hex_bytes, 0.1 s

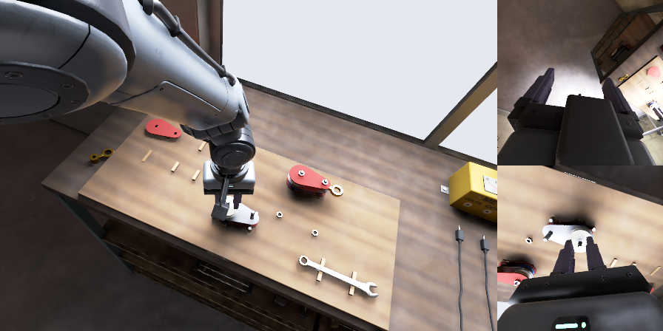R 3 552 290, 0 100 1, -100 1 -5, 25. L -654 283 581, 0 100 0, 100 0 5, 94. Camera 632, 7 82 57, 100 -9 0

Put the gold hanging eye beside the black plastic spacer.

7FA8067B0800800800BBD800800800800800800000
